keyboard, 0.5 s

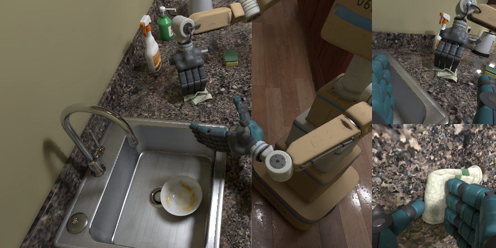R -38 746 847, 5 98 -17, 29 -18 -94, 37, tips 0 -30 178, 43 32 183, 14 32 183, -14 32 183, -43 32 183. L 64 660 567, -57 11 81, 78 -23 58, 156, tips 0 97 180, 43 -93 183, 14 -93 183, -14 -93 183, -43 -93 183. Camera 1650, -6 77 64, 100 8 0

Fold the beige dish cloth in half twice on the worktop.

R> d2 r1 s7 k2 l1 x11 thumb 0 10 0 index 0 -9 0 middle 0 -9 0 ring 0 -9 0 little 0 -9 0
